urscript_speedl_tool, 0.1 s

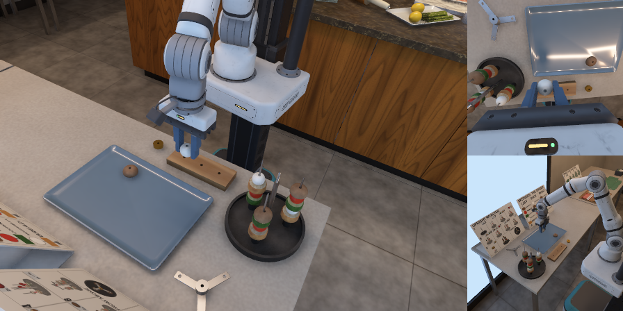R -54 502 524, -1 100 1, -88 -1 48, 30. Base. Camera 708, 7 70 71, 99 -10 0

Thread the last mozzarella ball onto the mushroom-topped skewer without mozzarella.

speedl(in_tool([-0.003, -0.206, -0.077, 0.00, 0.00, 0.00]), a=5)
rq_move(194)
set_base([0.000, 0.000, 0.00])
